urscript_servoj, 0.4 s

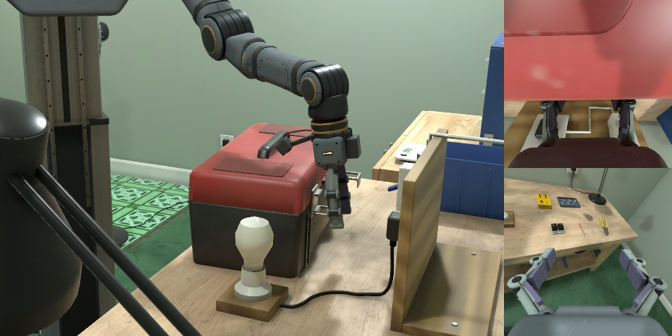R joints -4 14 104 32 -35 144, 607 -224 216, 89 23 -40, 35 -90 26, 106. L joints 43 13 42 3 -78 41, 633 374 104, 11 13 -98, -77 64 0, 64. Torso joints 850. Camera 1635 -215 541, -88 37 -30, 38 93 2
servoj([-0.0711, 0.2443, 1.8200, 0.5565, -0.6074, 2.5211]) # right
rq_move(0) # right
servoj([0.7559, 0.2296, 0.7319, 0.0531, -1.3672, 0.7226]) # left
rq_move(101) # left
set_torso([0.850])

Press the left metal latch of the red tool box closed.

servoj([0.7556, 0.2305, 0.7319, 0.0541, -1.3693, 0.7216]) # left
rq_move(168) # left
